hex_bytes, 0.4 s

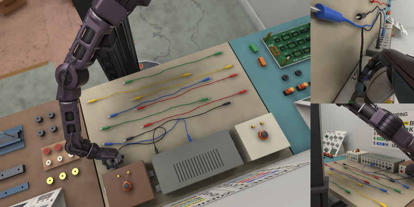R -205 932 77, 32 65 -69, 90 1 43, 8, tips 15 24 91, 15 54 91, 6 37 62, -8 33 54, -18 33 47. Base. Camera 965, -5 93 36, 100 5 0

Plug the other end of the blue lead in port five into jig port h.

7B6806769810801816E5280080080080080080080080080080180F80B80C80081D800800800
